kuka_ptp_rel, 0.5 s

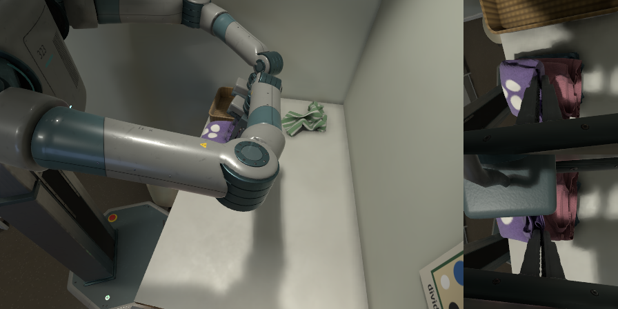R joints 76 23 -92 92 -82 75 -166, 546 -9 126, -27 26 -93, 73 -57 -37, 4. L joints 81 16 -98 78 96 -94 -52, 579 82 122, -33 15 -93, 84 -39 -36, 5. Torso joints 779. Base. Camera 387 -646 772, 15 66 -74, 97 -24 -1

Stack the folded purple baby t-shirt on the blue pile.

R: PTP_REL {A1 -1.32, A2 -0.55, A3 -0.49, A4 -3.41, A5 0.33, A6 -0.43, A7 -1.44}
R: GRIP(0.0)
L: PTP_REL {A1 -1.40, A2 -1.97, A3 -0.40, A4 -4.50, A5 -0.56, A6 -0.01, A7 -2.55}
L: GRIP(0.0)
